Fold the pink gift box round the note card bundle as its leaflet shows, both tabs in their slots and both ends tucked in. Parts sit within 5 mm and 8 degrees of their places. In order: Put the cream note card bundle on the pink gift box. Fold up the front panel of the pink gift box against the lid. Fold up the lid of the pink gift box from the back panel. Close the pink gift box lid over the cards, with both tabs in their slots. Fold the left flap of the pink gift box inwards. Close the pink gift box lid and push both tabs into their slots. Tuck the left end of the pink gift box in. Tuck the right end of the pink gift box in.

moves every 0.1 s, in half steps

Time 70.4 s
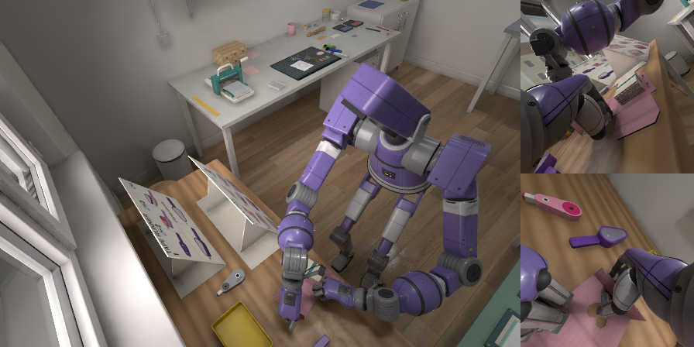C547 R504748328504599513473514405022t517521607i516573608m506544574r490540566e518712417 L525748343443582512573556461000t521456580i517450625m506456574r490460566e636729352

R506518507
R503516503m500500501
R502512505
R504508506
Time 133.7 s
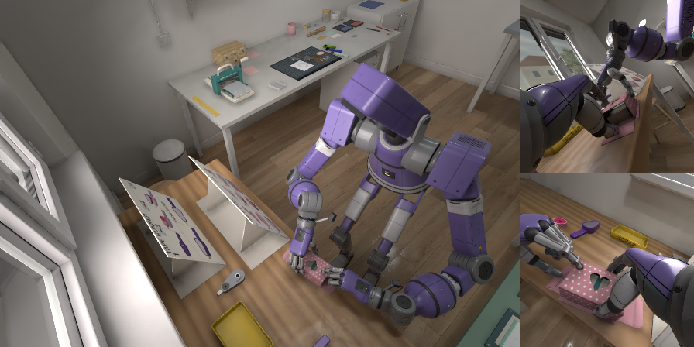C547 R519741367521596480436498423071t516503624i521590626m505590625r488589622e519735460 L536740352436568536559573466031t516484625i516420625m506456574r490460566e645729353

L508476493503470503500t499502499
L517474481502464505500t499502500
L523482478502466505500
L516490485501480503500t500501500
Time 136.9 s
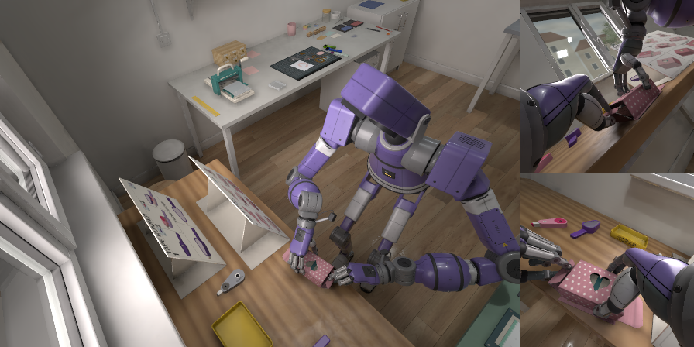C547 R519741367521596480436498423071t515503624i521590626m505590625r488590622e519735460 L539742351424564495564577505004t515466624i515438626m506456574r490460566e664716348

L490494508499486502500t500499500i500501499
L492494507500474500500
L495496506500468500500
L496498505500466500500t501493498i501506498m500500499r500500499
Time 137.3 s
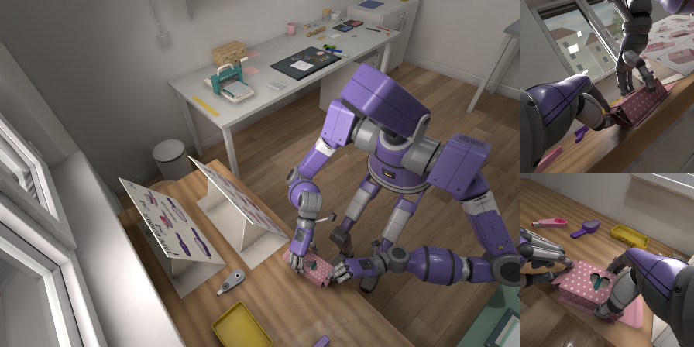C547 R519741367521596480436498423071t515503624i521590626m505590625r488590622e519735460 L538741352425564482562577515004t515467625i515439625m506456574r490460566e661716346

L496496505500464500500t502488497i502511497m500500497r500500497
Rt501514500r499498500 L496496505500466500500t502487495i502512496
L496496505500468500500t502489496i501509497m500500497r500500497
L496498505500470500500t502494498i501505498m500500497r500500497
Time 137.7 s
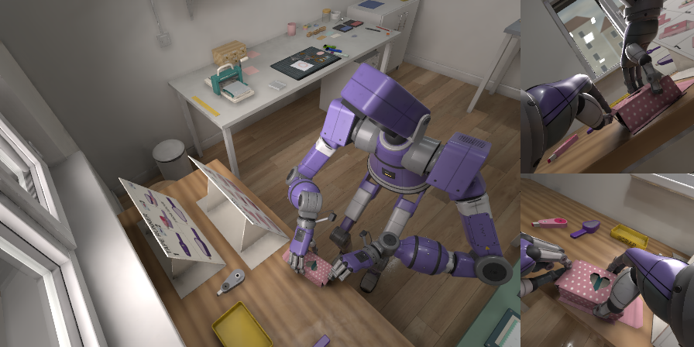C547 R519741367521596480436498423071t516503624i521590626m505590625r487590622e519735460 L537740352433564462556577532000t513459622i517446623m506456571r490460563e655724350

L498500505500480500500t502499500i500501500m500500497
Lm500500497r500499498
hold
Lr500499499
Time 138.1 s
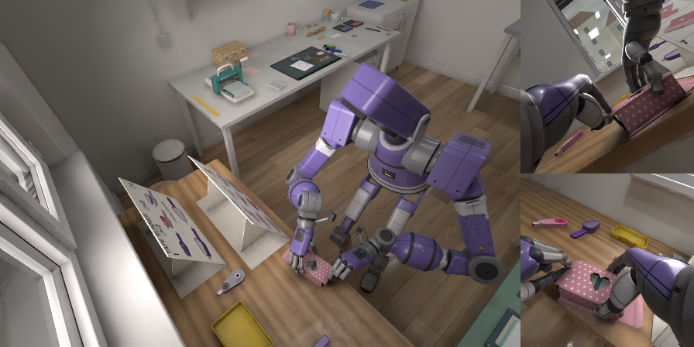C547 R519741367521596480436498423071t516503624i521590626m505590625r487590622e519735460 L537740352436564458554577535000t513460622i516445624m506456568r490459560e652727353

L498500499
L498496499t502501500i500499500m500500501r500500501
L497490497t502505501i499495501m500501503r500501504
L497488497500502500500t502508502i499492502m500500505r500501506
L498490499500508500500t502507501m500500505
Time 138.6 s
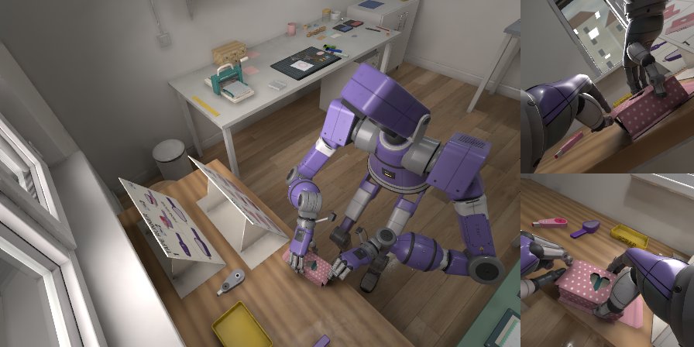C547 R519741367521596480436498423071t516503624i521590626m505590625r487590622e519735460 L537739352436564459554577535002t513466624i516441625m506457571r490460563e652726352

L497494503500514500500t502505501m500500502
L494498504500516500500t503503500m500500502
L492500507500516500500
L492502507500514500500
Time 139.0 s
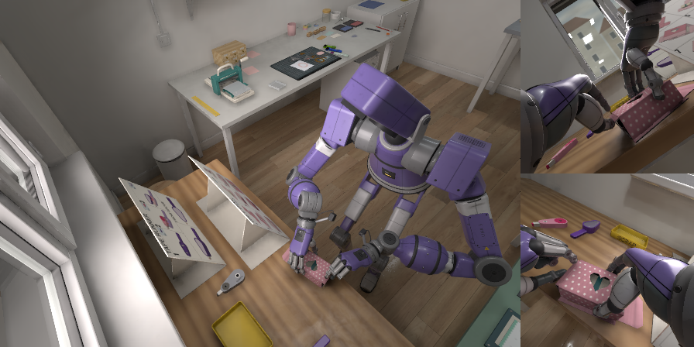C547 R519741367521596480436498423071t515503624i521590626m505590625r487590622e519735460 L536738353432564466558577528009t513471624i516438626m506456574r490460566e654723349

L492502507t505500501
L492502507t505499501
L493502506
L497502503502504501500t506499501
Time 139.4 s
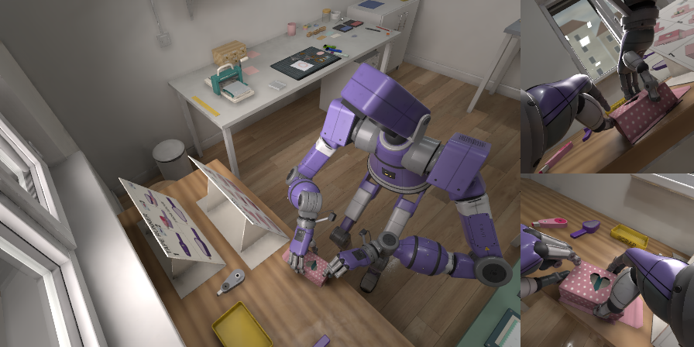C547 R519741367521596480436498423071t515503624i521590626m505590625r487590622e519735460 L535738354430564468559577526007t514469625i516437626m506456574r490460566e653723349

L508500493502512501500t505500500
L519498482500522500500t505500500
L523496478500528500500
L521496479500532500500t498500500
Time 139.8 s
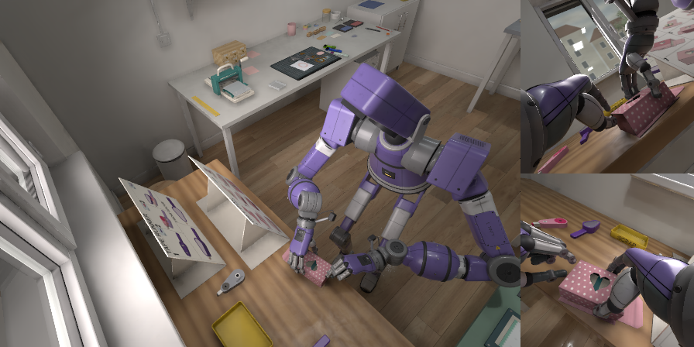C547 R519741367521596480436498423071t515503624i521590626m505590625r487590622e519735460 L538737352426564479562577518007t519469625i516437626m506456574r490460566e660716345

L517494481500532500500t497500500
Ri499493500m499496500r501498500 L516494485500530500500t497500500
L510498492500518500500t498500500
hold
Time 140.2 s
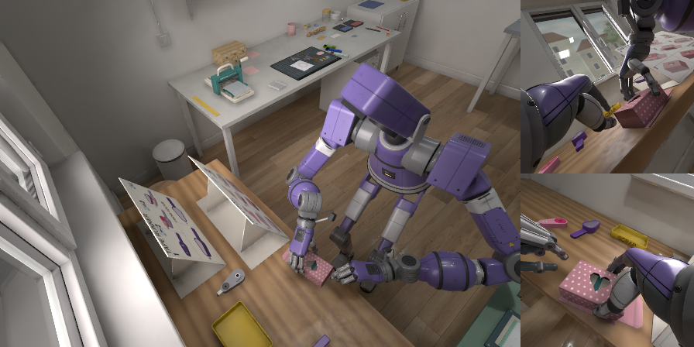C547 R519741367521596480436498423071t515503624i521590626m504590625r487590622e519735460 L541736350424564493564577505007t516469625i516437626m506456574r490460566e666711345

hold
hold
hold
L501484494501506498500
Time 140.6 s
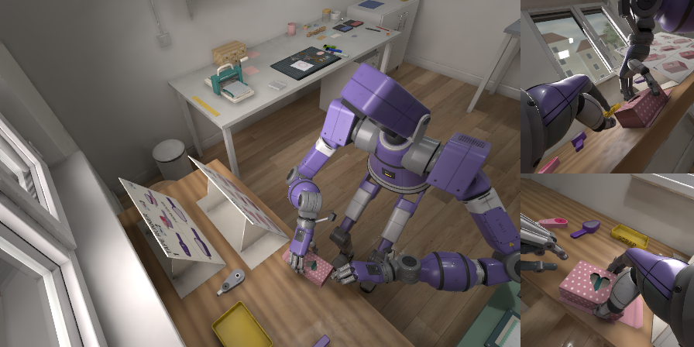C547 R519741367521596480436498423071t515503624i521590626m504590625r487590622e519735460 L541736349424564495564577505007t515469625i516437626m506456574r490460566e666711345

L501470483499514497500
R500496500 L503470469498526495500
R501490498500502500500 L506480454497536492500
R506486492500506500500 L510488445498540490500
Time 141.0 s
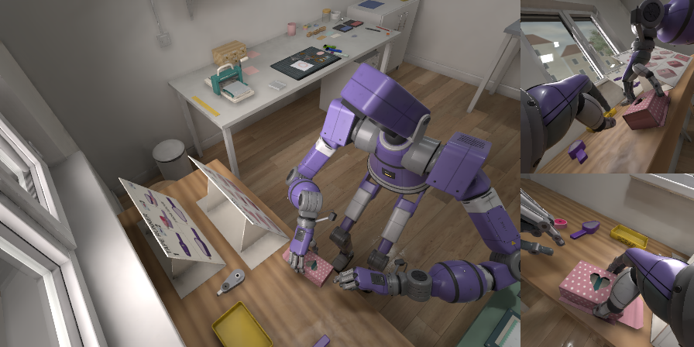C547 R520740367521596480436498424071t516503624i521590626m504590625r487590622e519735459 L542731342427568509567573489007t515469625i516437626m506456574r490460566e666712345

R512486483500510500500 L511492443498544490500
R519490473500514500500 L509490442498546490500e442496469
R526496463500520500500 L507490446497546488500e433480459
R531500457500524500500 L506490452494542484500e428470456
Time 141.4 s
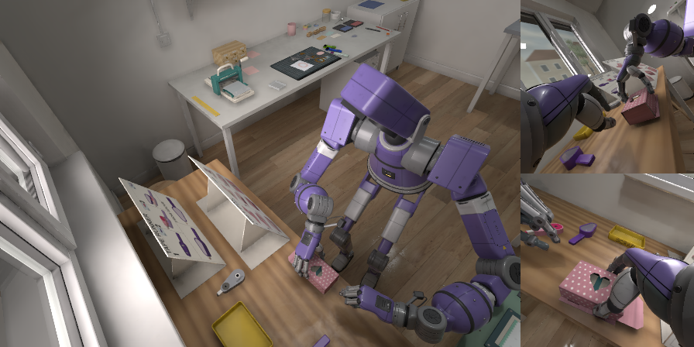C547 R524738360519596478426499432071t516503624i521590626m504590625r487590622e523735451 L544729331440574530565567465007t515469625i516437626m506456574r490460566e654713340

R534498454500526500500t499515500m501496500e521496444 L505490456490536478500
R531500457500524500500e505486450 L501490470484522468500
R527500460500522500500e502482452 L497488483478510461500
R522504471499518502500e502486466 L494490495475498462500
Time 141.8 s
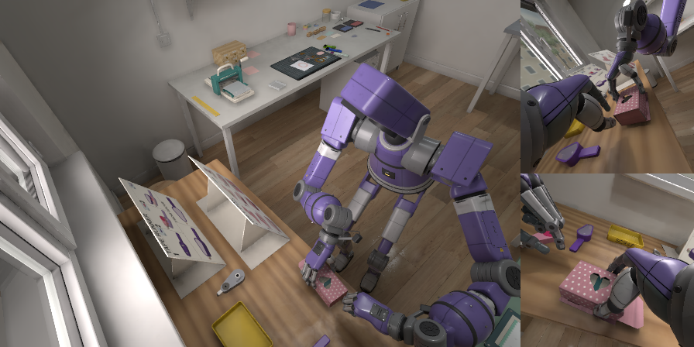C547 R530738352515596475417499445071t515504624i521590626m504590625r487590622e526733439 L545727325460587529571549449007t515469625i516437626m506456574r490460566e642703332

R515510481499512502500e500492480 L493490501476494467500
R507512490 L494494504481492474500
R502510496 L496496505487494481500
L497498503493496490500
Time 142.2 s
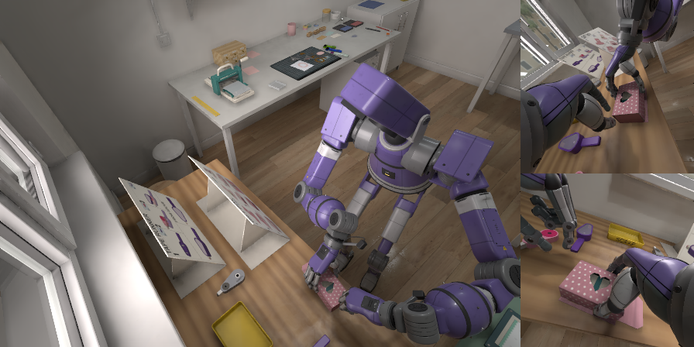C547 R532741349513596474414498450071t515504624i521590626m504590625r487590622e526732436 L544726325479597514581525447007t515469625i516437626m506456574r490460566e640697329

L499498502497498497500
L500500500
hold
Rt500511500i500494500m500496500
Rt500504500i500498500m500499500r500499500
Rt500499500i500501500m500501500r500501500
Rt500499500i500501500m500502500r500502500
Rt500498500i500502500m500502500r500503500
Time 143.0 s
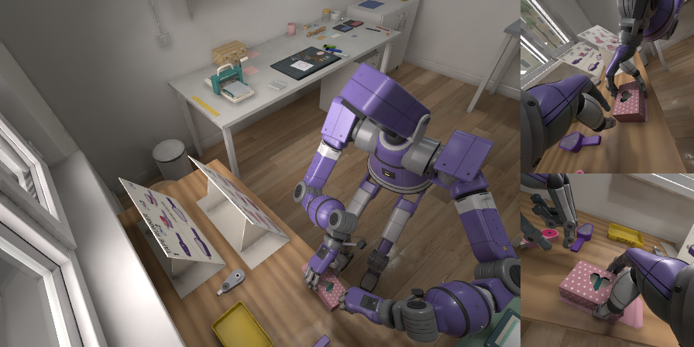C547 R532741349513596474414498449075t515501624i521592625m504592625r487591622e526732437 L544726325480597513582524448007t515469625i516437626m506456574r490460566e640696329

Rt500498500i500503500m500503500r500503500
R500502500t500495500i500506500m500506500r500506500
Rt500490500i500509500m500510500r500510500
Rt500492500i500508500r500509500
hold
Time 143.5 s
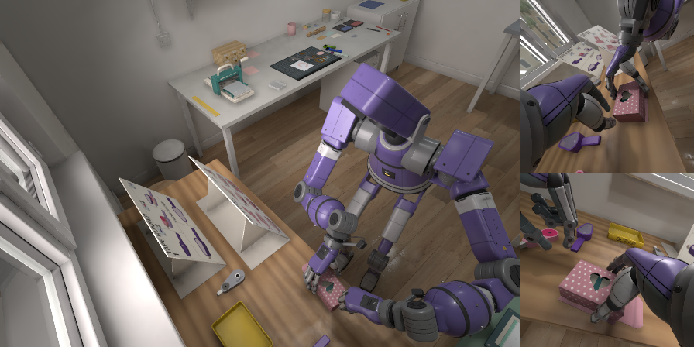C547 R532741349513596474414498449094t515492624i521601625m504601625r487601622e526733437 L544726325480597513582524448007t515469625i516437626m506456574r490460566e640696329

hold
hold
R500496500
R499474502500496500500e484488493 L498500504501494498500
